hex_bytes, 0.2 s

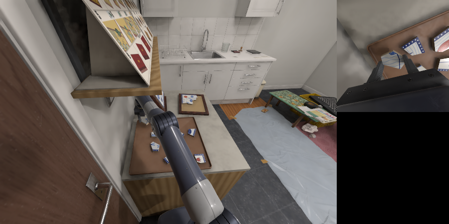R -169 612 650, 0 100 -1, 100 0 -1, 56. Base. Camera 1491, 0 63 77, 100 0 0

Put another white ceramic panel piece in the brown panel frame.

80D9C877B7FE8037E1961800800800
